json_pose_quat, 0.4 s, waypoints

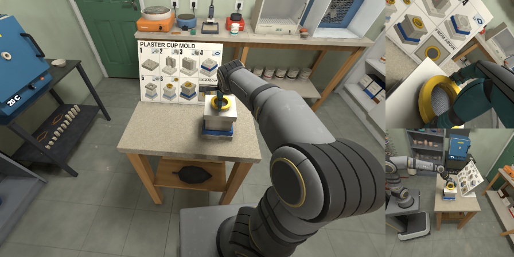R 509 2 166, 4 -1 -100, 97 -24 4, 74, tips 12 -4 105, 17 83 106, 3 83 106. Base. Head -5 49. Camera 17 152 580, 65 -5 -76, -8 -100 0
{"arm": {"position": [0.509, 0.002, 0.166], "rotation": [0.017, 0.788, 0.615, 0.011], "gripper": 0.074, "thumb": [0.012, -0.004, 0.105], "index": [0.017, 0.083, 0.106], "middle": [0.003, 0.083, 0.106]}, "base": [0.000, 0.000, 0.000], "head": [-0.081, 0.860]}

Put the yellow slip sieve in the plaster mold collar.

{"arm": {"position": [0.512, 0.000, 0.157], "rotation": [0.000, 0.789, 0.614, 0.003], "gripper": 0.059, "thumb": [0.012, 0.016, 0.106], "index": [0.017, 0.073, 0.108], "middle": [0.004, 0.074, 0.106]}, "head": [-0.083, 0.860]}
